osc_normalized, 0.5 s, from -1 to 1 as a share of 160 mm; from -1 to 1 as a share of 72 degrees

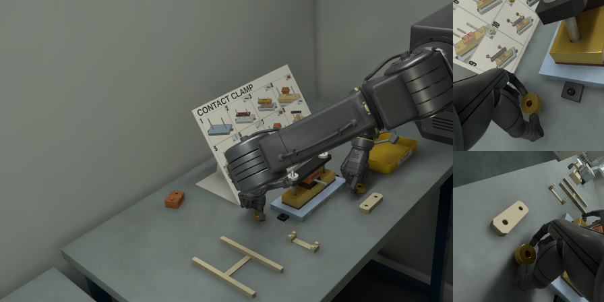R 363 -104 11, 1 -9 -100, -8 99 -9, 22, tips 14 15 91, 14 62 92, 5 37 53, -9 35 47, -18 35 43. L 514 158 12, -7 5 -100, -81 58 9, 22, tips 14 -15 91, 14 -62 92, 5 -38 53, -8 -36 47, -18 -35 43. Base. Camera -259 972 832, 64 -60 -48, -72 -68 -11

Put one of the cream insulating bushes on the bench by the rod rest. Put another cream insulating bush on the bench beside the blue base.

[0.232, 0.072, 0.560, 0.029, -0.003, -0.257, 0.37, -0.001, 0.009, -0.006, 0.000, 0.000, 0.000, 0.000, -0.004, 0.051, 0.000, -0.006, 0.026, 0.002, -0.014, 0.036, -0.114, -0.205, 0.520, -0.015, -0.021, -0.049, 0.37, 0.000, -0.007, -0.006, -0.001, 0.006, -0.001, 0.000, 0.007, 0.045, 0.001, 0.010, 0.045, 0.000, 0.002, 0.026, 0.000, 0.000, 0.000]
